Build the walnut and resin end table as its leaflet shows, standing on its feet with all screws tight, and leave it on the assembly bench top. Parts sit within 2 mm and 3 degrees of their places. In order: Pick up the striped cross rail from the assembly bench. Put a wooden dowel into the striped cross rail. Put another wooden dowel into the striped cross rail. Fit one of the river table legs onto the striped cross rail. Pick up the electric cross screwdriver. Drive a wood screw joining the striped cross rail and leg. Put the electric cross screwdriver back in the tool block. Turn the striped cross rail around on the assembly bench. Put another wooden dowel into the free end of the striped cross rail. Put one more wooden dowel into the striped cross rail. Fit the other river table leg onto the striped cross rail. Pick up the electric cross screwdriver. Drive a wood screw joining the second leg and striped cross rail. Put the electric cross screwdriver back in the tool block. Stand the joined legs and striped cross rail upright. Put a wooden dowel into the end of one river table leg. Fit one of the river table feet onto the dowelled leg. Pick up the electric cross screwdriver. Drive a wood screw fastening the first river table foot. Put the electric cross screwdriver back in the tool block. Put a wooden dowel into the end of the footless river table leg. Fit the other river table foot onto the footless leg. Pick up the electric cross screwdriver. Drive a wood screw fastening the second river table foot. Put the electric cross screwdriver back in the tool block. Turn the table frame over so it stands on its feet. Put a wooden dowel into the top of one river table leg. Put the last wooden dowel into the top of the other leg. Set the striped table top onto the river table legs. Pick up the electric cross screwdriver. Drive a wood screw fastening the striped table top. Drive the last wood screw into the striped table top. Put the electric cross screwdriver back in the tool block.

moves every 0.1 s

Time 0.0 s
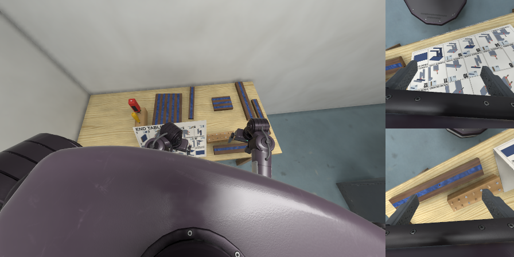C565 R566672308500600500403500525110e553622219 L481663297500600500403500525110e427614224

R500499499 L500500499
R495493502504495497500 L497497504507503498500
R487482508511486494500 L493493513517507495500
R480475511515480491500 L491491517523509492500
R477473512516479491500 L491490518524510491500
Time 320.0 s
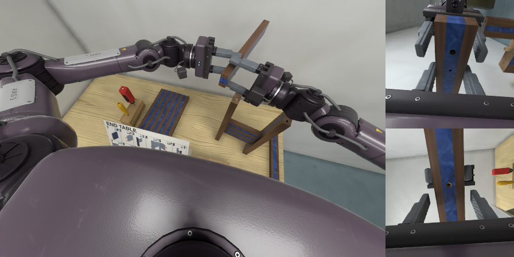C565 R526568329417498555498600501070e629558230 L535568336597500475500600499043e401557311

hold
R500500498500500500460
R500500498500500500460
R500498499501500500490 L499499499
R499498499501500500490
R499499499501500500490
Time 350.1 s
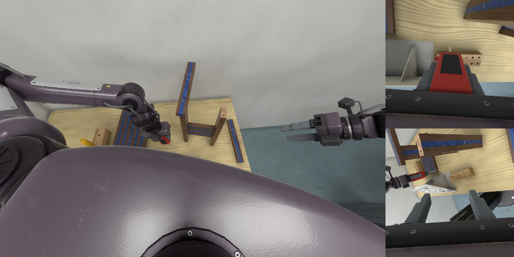C565 R580604294432571518568571482065e628550205 L467649304511599501599489509042e391553303

L536511457499500508500
L529520465499500506500
L521531473499500504500
L510530484
L502522494
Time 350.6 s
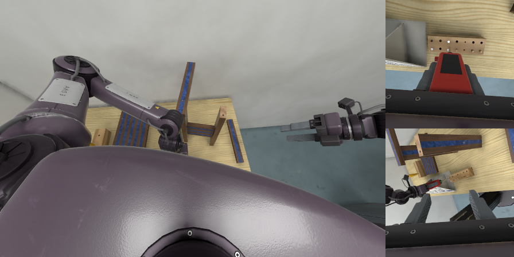C565 R580604294432571518568571482065e627550205 L481662287500600500600500509042e419567320

L498513499
L497507500
L499503500
L500501500
hold
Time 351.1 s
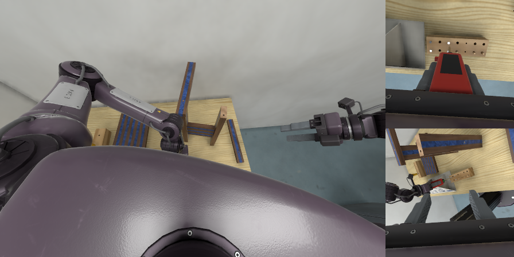C565 R580604294432571518568571482065e628550205 L481667287500600500600500509042e420569319

hold
L498498499
hold
hold
hold
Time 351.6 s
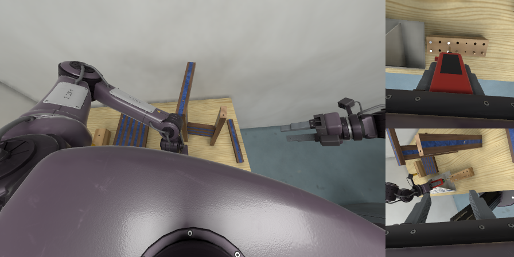C565 R580604294432571518568571482065e628550205 L481667287500600500600500509042e419569319

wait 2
L498499499
L497500499
hold
L499499500
hold
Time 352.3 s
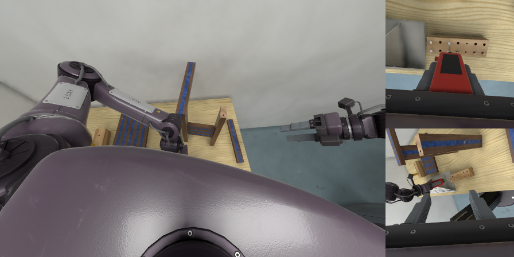C565 R580604294432571518568571482065e628550205 L481667288500600500600500509042e419569319

hold
L498503501e503498500
L497508502
L497508502
L498507500
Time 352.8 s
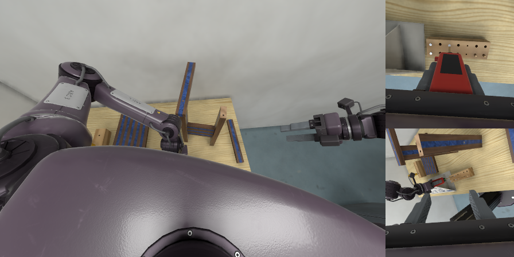C565 R580604294432571518568571482065e628550205 L480671289500600500600500509042e419569319

L499506499
L499505498
L499505499
L499505500
L499504500
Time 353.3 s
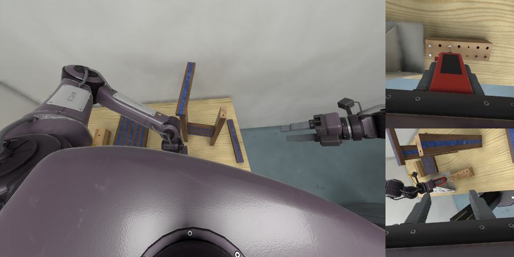C565 R580604294432571518568571482065e628550205 L480675289500600500600500509042e419571318

L499503499
L499503499
L499504499500500500500
hold
hold
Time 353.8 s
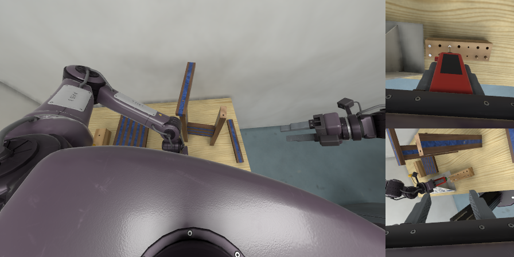C565 R580604294432571518568571482065e628550206 L480675289500600500600500509042e420572319

hold
hold
hold
hold
hold
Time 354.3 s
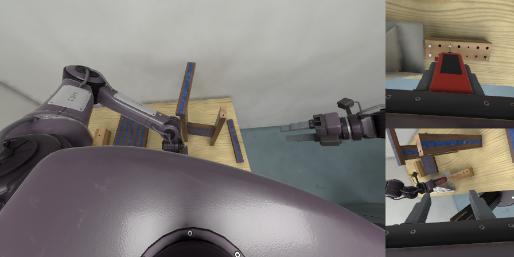C565 R580604294432571518568571482065e628550206 L480675289500600500600500509042e420572319

hold
hold
hold
hold
hold
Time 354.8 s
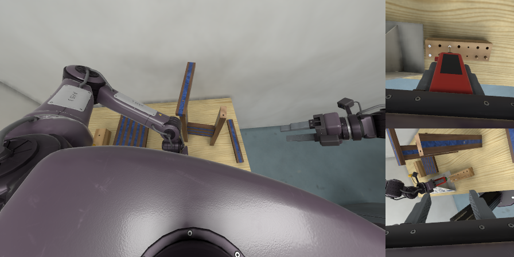C565 R580604294432571518568571482065e628550206 L480675289500600500600500509042e420572319

hold
hold
hold
hold
hold
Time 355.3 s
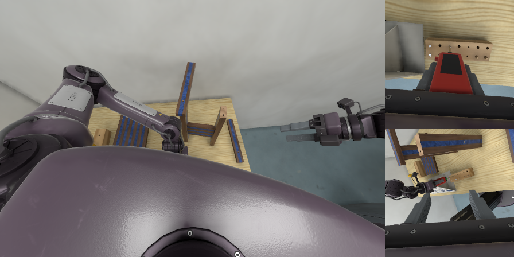C565 R580604294432571518568571482065e628550206 L480675289500600500600500509042e420572319

hold
hold
hold
hold
hold
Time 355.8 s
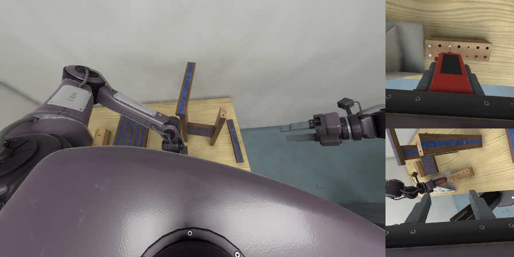C565 R580604294432571518568571482065e628550206 L480675289500600500600500509042e420572319

hold
hold
hold
hold
R493510507493505507528 L498485500
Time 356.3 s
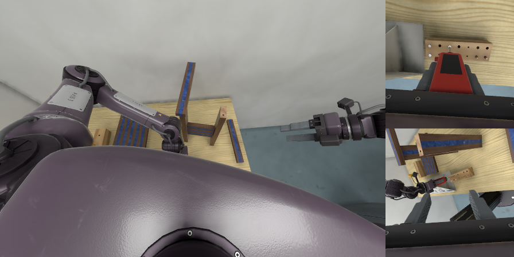C565 R580604295431570518567572480065e628550206 L480674289500600500600500509042e420572319

R487522514486511514500 L499465500
R485530519482515518500 L502450502
R485534521479517520500e505495534 L505443503500501500500e507466510
R484535521476516521500e503504540 L513443508501505500500e518449516
R483537523474516523500e501513546 L520445514501510499500e522442514
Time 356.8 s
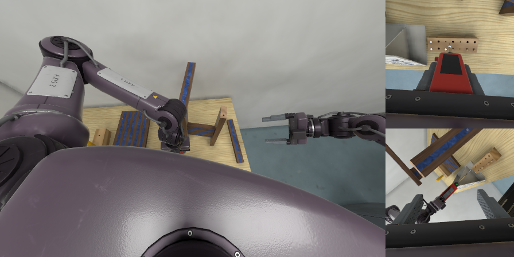C565 R572622306414548515529572437093e631547222 L485647292501600500600499504042e422556323

R484537524474514522500e497520547 L524447518500512499500e522442506
R484535523474511521500 L526449520500512499500e516449501
R483535522473509521500 L525450521501511499500e510451497
R483535521472508521500 L522450523501511498500e508455491
R484535521472505521500 L521452525500512499500e506454488
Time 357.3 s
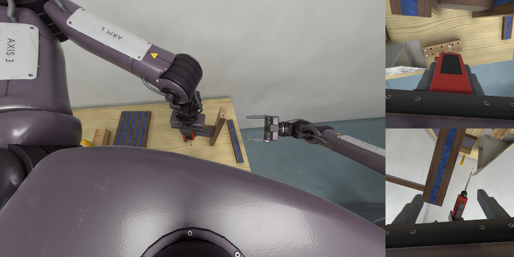C565 R564642318403518514493533406093e625565244 L498619303503600500598497482042e429527322

R483534520472504521500 L520452527500512499500e505461487
R478528518477503517500 L519452530501511499500e505469488
R474519514484502512500 L516452531501511500500e508466485
R472509510492502506500 L511450531501512500500e507465482
R475502504497501501500 L505449529501512500500e504465477
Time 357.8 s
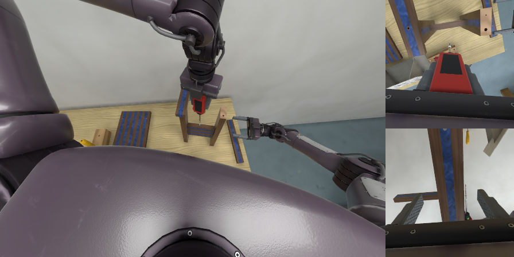C565 R552653326401499515485500401093e610588254 L507593320503600500592497460042e432507313

R485499501 L496448526501512500500e501468475
R494498499 L489447524501512501500e500467471
L481449522500512501500e498471471
L474450520500512501500e496477473
L469452518500512502500e497480474
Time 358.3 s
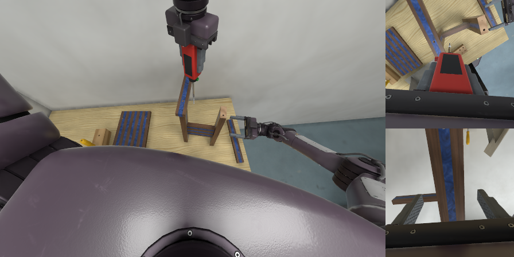C565 R549653327401500515485500401093e609588255 L498565333502600500580498440042e430490298

L468458516501512502500e501480474
L473484512501510501500e499490486
L480511509500506501500
L488521505500503501500
L495518501
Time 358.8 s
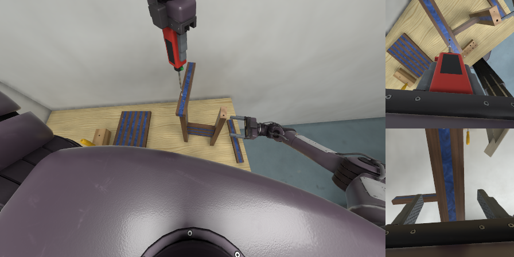C565 R550653327401500515485500401093e610588255 L488564339500600500571500430042e427487292

L498513498
L499507497
hold
L499500498
hold
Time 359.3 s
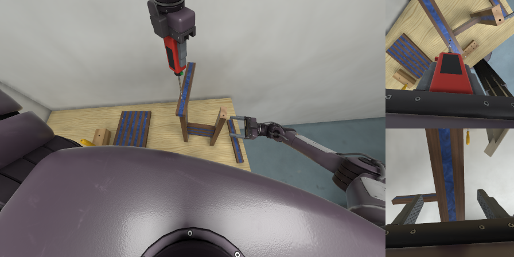C565 R550653327401500515485500401093e610588255 L488567339500600500571500430042e425489294

L499499499
hold
hold
hold
hold
hold
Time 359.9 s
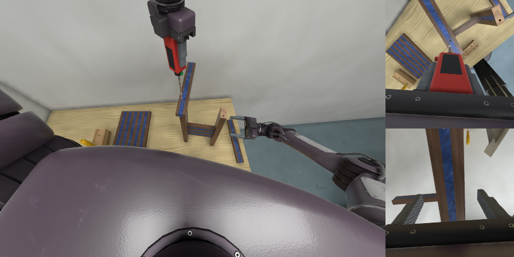C565 R549653327401500515485500401093e610588255 L488567339500600500571500430042e425489294

R499500499
L499498498
R498500499
hold
hold
hold
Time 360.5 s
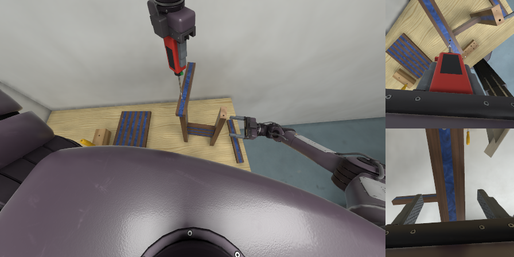C565 R549653327401500515485500401093e609589255 L488567339500600500571500430042e425489294

R490498500500499500500
R480497502500498500500
R473498503500498500500
R471499503
R472499502
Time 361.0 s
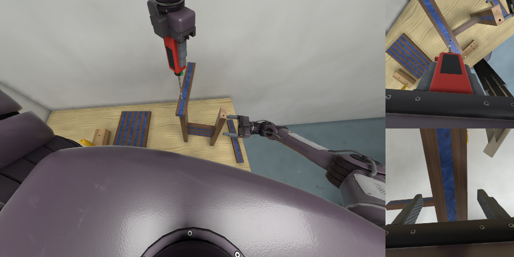C565 R539653328401500512488500401093e607590258 L488567339500600500571500430042e425489294

R475498501 L499499498
R481499500
R486499500
R492499500
hold
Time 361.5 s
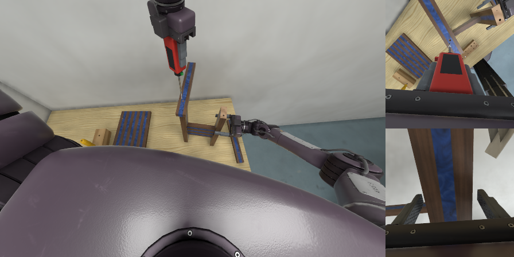C565 R530653329401500512488500401093e605591259 L488567339500600500571500430042e425489294

hold
R500499498500500500460
R500499498500500500460
R500499498500500500460
hold
R499499499500500500460
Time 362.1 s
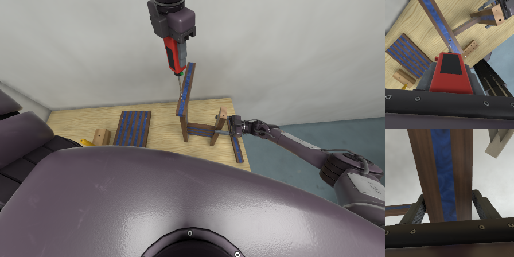C565 R530653329401500512488500401069e605591259 L488567339500600500571500430042e425489294

R499499499500500500460
R499499499500500500460
R499499498501499500490
R499499499500499500490
R499499499500499500490
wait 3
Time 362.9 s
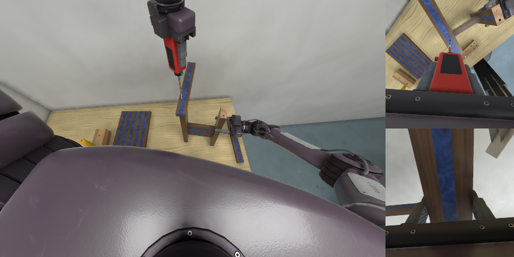C565 R530653330401500513487500401064e605592259 L488567339500600500571500430042e425489294

hold
R499499498 L501502501
L503506502
L502507501
L500506499
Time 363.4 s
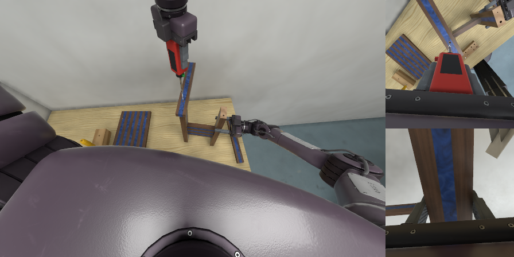C565 R530653329401500513487500401064e605592258 L489570340500600500572500430042e426490296

L498505498
L498504498
L499504498
L500504499
L500503499
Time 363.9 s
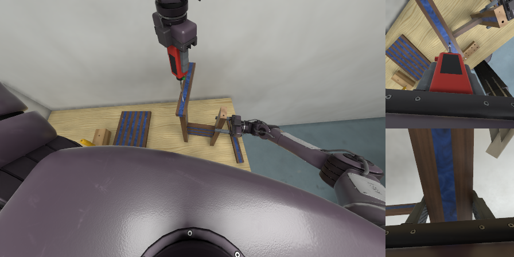C565 R530653329401500513487500401064e605592258 L489573340500600500571500430042e425491297

L499503498
hold
hold
hold
L499500499
L499503499
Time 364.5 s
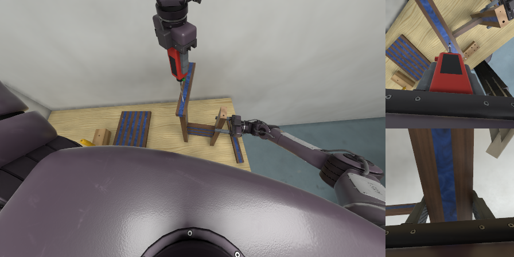C565 R530653329401500513487500401064e605592258 L489574340500600500571500430042e425492298

L499505498
L500505498
L500505498
L499505498
L498505498
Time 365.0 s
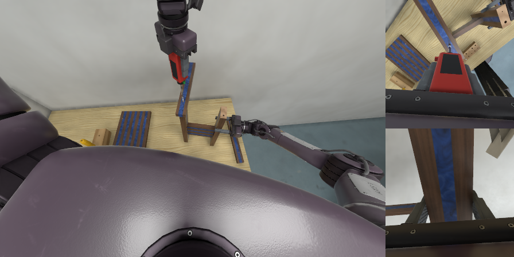C565 R530653329401500513487500401064e605592258 L489578339500600500571500430042e425493299

L499505498
L499505499
L499508499
L499511498
L498513498
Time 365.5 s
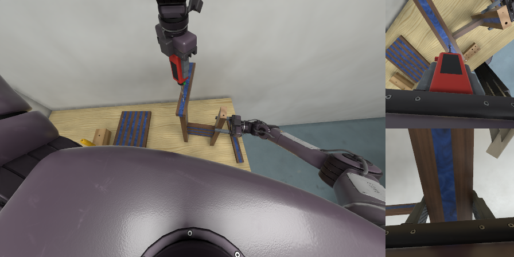C565 R530653330401500513487500401064e605592259 L489579340500600501572500430042e425494300

L497514499
L497515499
hold
L498516499
hold
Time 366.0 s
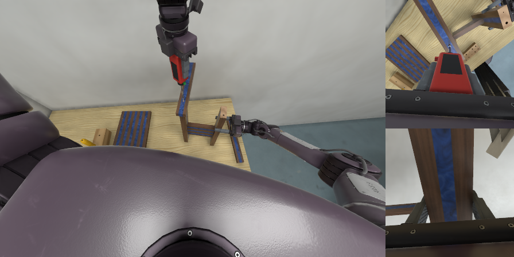C565 R530653331401500513487500401064e604592260 L489579341500600501572501431042e425494301

hold
hold
hold
L498515499
hold
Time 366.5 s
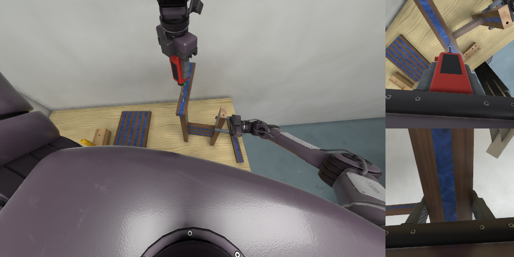C565 R530653331401500513487500401064e604592260 L489580341500600500572501431042e426494302

L498515499
L498515499
L498515499
L498515499
L498515499
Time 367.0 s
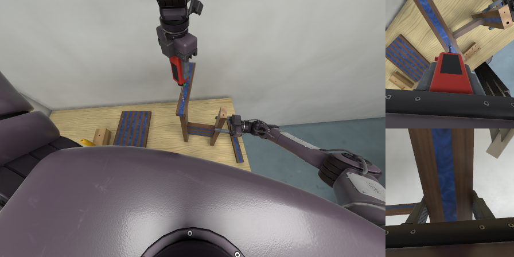C565 R530653331401500513487500401064e604592260 L489580341500600500572501431042e426494302

L498515499
L498515499
L498515499
L498515499
L498515499
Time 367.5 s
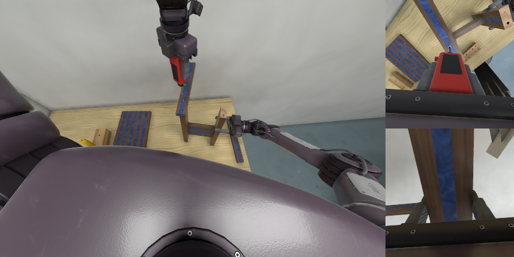C565 R530653331401500513487500401064e604592260 L489581341500600500572501431042e425494302

L498515499
L498516499
hold
hold
hold
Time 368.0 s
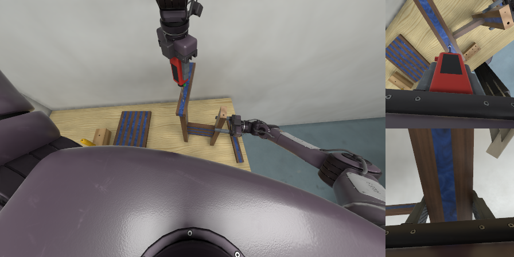C565 R530653331401500513487500401064e604592260 L489581341500600500572501431042e425495302

L498515499
hold
L498515498
L498515498
L498515499
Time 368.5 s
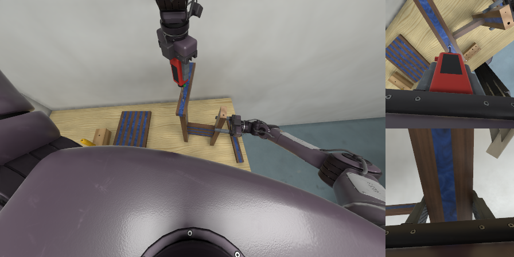C565 R530653330401500513487500401064e605592260 L489582340500600501573501431042e425495302

L498515499
L498515499
L498516499
hold
hold
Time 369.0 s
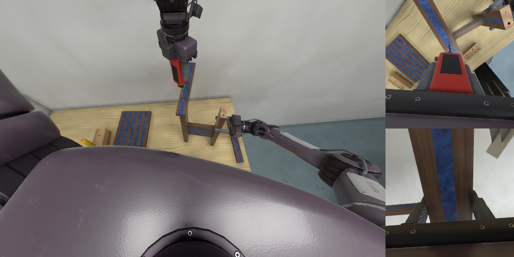C565 R530653331401500513487500401064e604592260 L489582341500600500573501431042e425495303

hold
hold
hold
hold
hold
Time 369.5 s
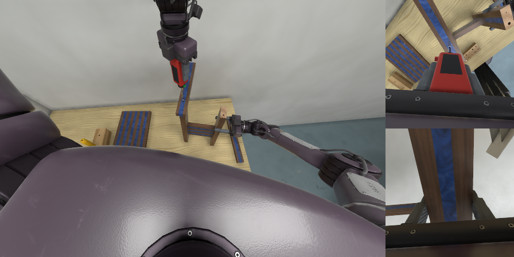C565 R530653330401500513487500401064e605592260 L489582341500600500573500431042e425495303

hold
L498514499
L498515498
hold
L498515499
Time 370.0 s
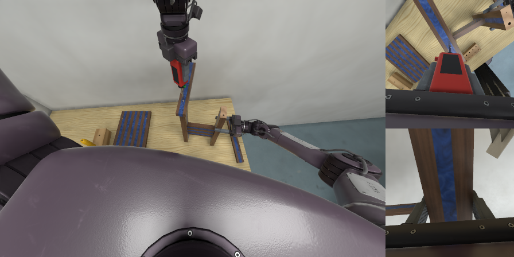C565 R530653330401500513487500401064e605592260 L489583340500600501573501431042e425495303

L498515499
L498516499
hold
hold
hold
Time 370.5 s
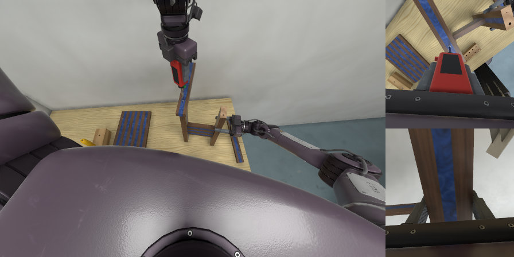C565 R530653331401500513487500401064e605592260 L489583341500600501573501432042e425495303

L498516499
hold
hold
hold
L498516499
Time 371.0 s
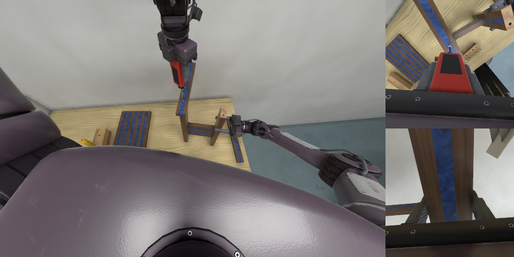C565 R530653331401500514486500401064e605592260 L489584341500600501573501432042e425496303

hold
hold
hold
L498516499
hold
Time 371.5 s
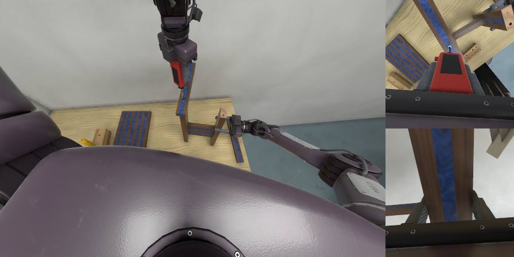C565 R530653331401500514486500401064e605592260 L489584341500600500573501432042e425496303

hold
hold
hold
L498515499
hold
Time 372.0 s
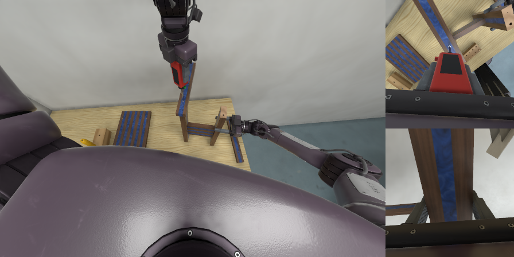C565 R530653331401500514486500401064e605592260 L489584341500600500573501432042e425496304

L498515499
hold
hold
L499495499
L498475499
L496453500
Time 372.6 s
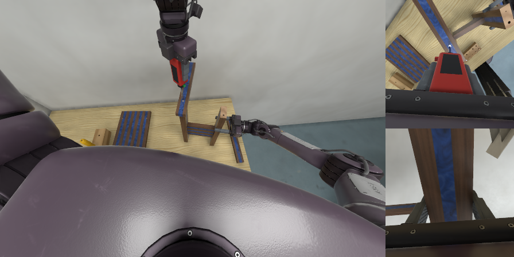C565 R530653330401500513487499401064e605591258 L489580340500600500571500430042e425494300

L491447501500499499500
L479477507500496494500e482500490
L467515516499492489500e459521501
R499499500500499500500 L460537521498491487500e451537508
L461543521499492487500e453545508
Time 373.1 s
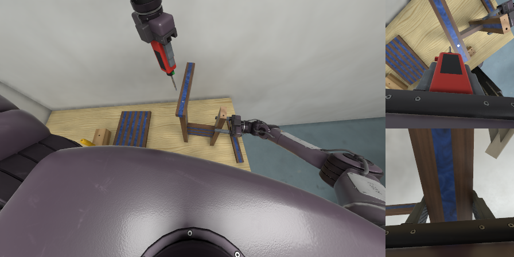C565 R530653330401500513487500401064e605592259 L476576347514599499577489437042e409500297

L464544517500492488500e456551505
L466542514500492489500e461553500
L464541512499491488500e465554494
L462540512499491488500e468553488
L458538511499491489500e475543484
